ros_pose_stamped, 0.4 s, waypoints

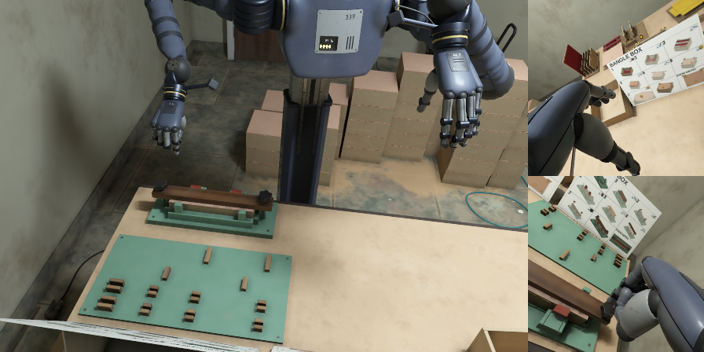R 251 -454 188, 19 -4 -98, 94 -27 19, 0, tips 22 44 80, 17 47 124, 6 44 74, -10 40 66, -22 38 60. L 576 61 463, 0 0 -100, -100 0 0, 96, tips 15 12 123, 21 -106 124, 4 -106 125, -13 -107 122, -28 -104 102. Base. Camera 1207 -366 902, -75 13 -65, 14 99 3
right_pose: {position: {x: 0.2511, y: -0.4541, z: 0.1884}, orientation: {x: 0.794, y: 0.600, z: 0.065, w: 0.072}}
right_gripper: {position: 0.0000}
right_thumb: {thumb_x: 0.0215, thumb_y: 0.0443, thumb_z: 0.0802}
right_index: {index_x: 0.0175, index_y: 0.0467, index_z: 0.1242}
right_middle: {middle_x: 0.0059, middle_y: 0.0440, middle_z: 0.0745}
right_ring: {ring_x: -0.0098, ring_y: 0.0399, ring_z: 0.0664}
right_little: {little_x: -0.0224, little_y: 0.0383, little_z: 0.0599}
left_pose: {position: {x: 0.5757, y: 0.0613, z: 0.4630}, orientation: {x: 0.707, y: -0.707, z: -0.001, w: 0.001}}
left_gripper: {position: 0.0960}
left_thumb: {thumb_x: 0.0151, thumb_y: 0.0120, thumb_z: 0.1231}
left_index: {index_x: 0.0211, index_y: -0.1057, index_z: 0.1242}
left_middle: {middle_x: 0.0040, middle_y: -0.1062, middle_z: 0.1253}
left_ring: {ring_x: -0.0125, ring_y: -0.1069, ring_z: 0.1215}
left_little: {little_x: -0.0282, little_y: -0.1044, little_z: 0.1022}
base: {forward: 0.0000, left: 0.0000, turn_left: 0.000}

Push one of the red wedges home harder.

right_pose: {position: {x: 0.2540, y: -0.4209, z: 0.1367}, orientation: {x: 0.789, y: 0.598, z: 0.090, w: 0.104}}
right_thumb: {thumb_x: 0.0215, thumb_y: 0.0445, thumb_z: 0.0803}
right_index: {index_x: 0.0173, index_y: 0.0474, index_z: 0.1251}
right_middle: {middle_x: 0.0059, middle_y: 0.0440, middle_z: 0.0743}
right_ring: {ring_x: -0.0099, ring_y: 0.0399, ring_z: 0.0663}
right_little: {little_x: -0.0224, little_y: 0.0383, little_z: 0.0598}
left_pose: {position: {x: 0.5758, y: 0.0614, z: 0.4629}, orientation: {x: 0.707, y: -0.707, z: 0.000, w: 0.000}}
